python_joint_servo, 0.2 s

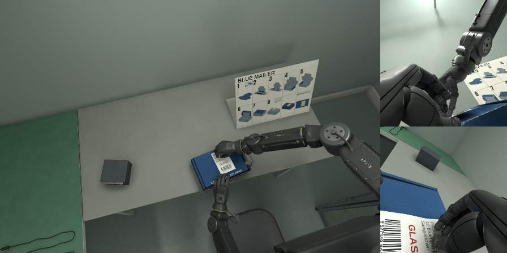R joints 69 7 -122 66 16 2 77, 494 110 890, -3 29 -96, 49 84 24, 5, tips 13 31 103, 18 48 105, 4 48 105, -11 49 103, -23 51 92. L joints -24 0 2 85 142 -49 -129, 381 114 902, 72 -56 -41, -50 -2 -86, 27, tips 13 -17 105, 18 -57 106, 4 -56 106, -10 -57 102, -23 -58 91. Torso joints 886. Base. Camera 232 302 1947, 39 -9 -92, -29 -96 -3
right.servo_j([1.208, 0.122, -2.135, 1.150, 0.277, 0.035, 1.350])
right.gripper.move(0.005)
right.move_thumb(0.013, 0.031, 0.103)
right.move_index(0.018, 0.048, 0.105)
right.move_middle(0.004, 0.048, 0.105)
right.move_ring(-0.011, 0.049, 0.103)
right.move_little(-0.023, 0.051, 0.092)
left.servo_j([-0.424, -0.008, 0.041, 1.487, 2.472, -0.855, -2.244])
left.gripper.move(0.027)
left.move_thumb(0.013, -0.017, 0.105)
left.move_index(0.018, -0.057, 0.106)
left.move_middle(0.004, -0.056, 0.106)
left.move_ring(-0.010, -0.057, 0.102)
left.move_little(-0.023, -0.058, 0.091)
torso.move(0.886)
base.move(0.000, 0.000, 0.000)

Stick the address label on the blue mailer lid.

right.servo_j([1.192, 0.118, -2.131, 1.128, 0.273, 0.046, 1.345])
right.gripper.move(0.016)
right.move_thumb(0.009, 0.019, 0.106)
right.move_index(0.018, 0.048, 0.106)
right.move_middle(0.004, 0.049, 0.105)
right.move_little(-0.023, 0.050, 0.092)
left.servo_j([-0.518, 0.096, 0.097, 1.603, 2.529, -0.867, -2.163])
left.gripper.move(0.028)
left.move_thumb(0.013, -0.018, 0.105)
left.move_middle(0.004, -0.056, 0.105)
